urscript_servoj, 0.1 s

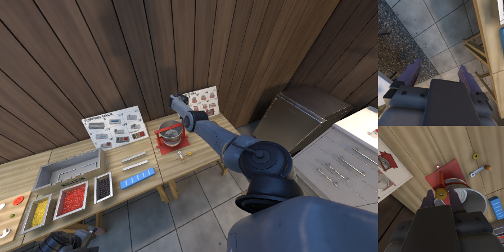R joints 56 38 43 18 61 -69 49, 420 -741 1019, 0 0 -100, -33 95 0, 38. L joints 30 -9 -20 70 10 -101 12, 569 59 1015, 0 0 -100, 0 -100 0, 94. Torso joints 615. Base. Head -74 48. Camera 182 -76 1747, 19 -64 -74, -96 -28 0
servoj([0.9691, 0.6613, 0.7482, 0.3068, 1.0667, -1.2098, 0.8533]) # right
rq_move(152) # right
servoj([0.5187, -0.1637, -0.3454, 1.2268, 0.1758, -1.7705, 0.2071]) # left
rq_move(0) # left
set_torso([0.615])
set_base([0.000, 0.000, 0.0000])
set_head([-1.2892, 0.8374])

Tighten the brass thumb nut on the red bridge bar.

servoj([0.8955, 0.6342, 0.7018, 0.4038, 1.0298, -1.3058, 0.4703]) # right
servoj([0.5169, -0.1638, -0.3447, 1.2219, 0.1755, -1.7640, 0.2066]) # left
set_torso([0.618])
set_base([0.000, 0.000, -0.0004])
set_head([-1.2866, 0.8381])
